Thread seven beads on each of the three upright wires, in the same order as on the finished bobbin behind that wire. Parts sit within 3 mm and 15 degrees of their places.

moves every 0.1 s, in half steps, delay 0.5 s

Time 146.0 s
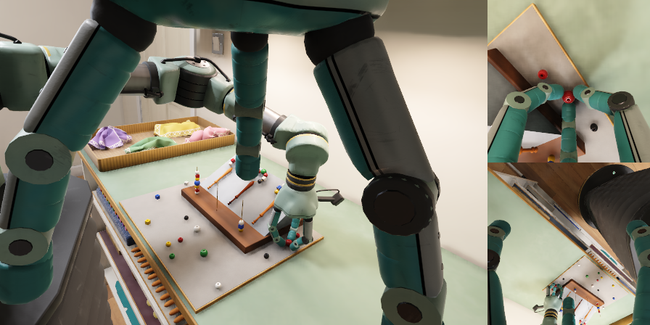C524 R503519276500600500422500562142t500418647i571541647m429541647e513479209 L537603379499600503557503418015t500515646i514492647m487493647e477522406

L498492500
L498484498
L499468496
L501452494
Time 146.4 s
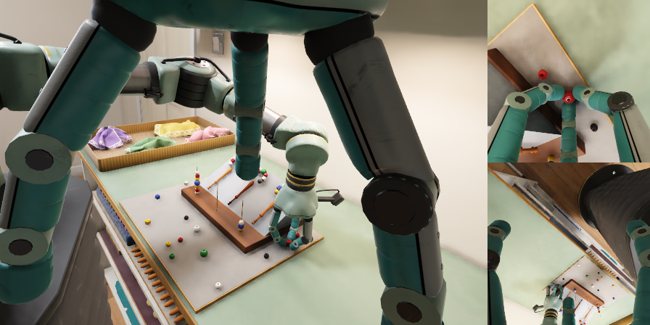C524 R503519276500600500422500562142t500418647i571541647m429541647e513479209 L537603379499600503557503418013t500514646i513493646m488493647e477522406

L501430490
L499412490500498500500
L489402491500490500500
L477400495500478500500
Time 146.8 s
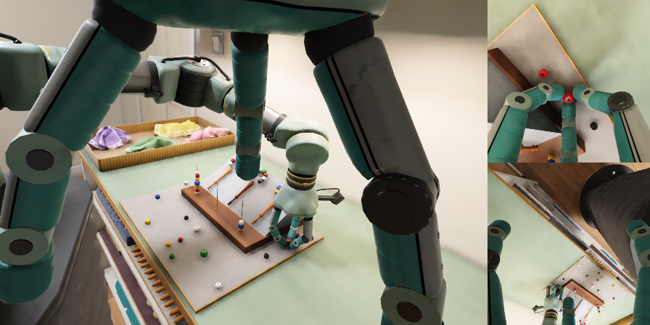C524 R503519276500600500422500562142t500418647i571541647m429541647e513479209 L537602379499600503557503418013t500514646i513493646m488493647e477521406

L464406499500468500500
L454412502500460500500
L440426506500454502500
L427442511500452502500
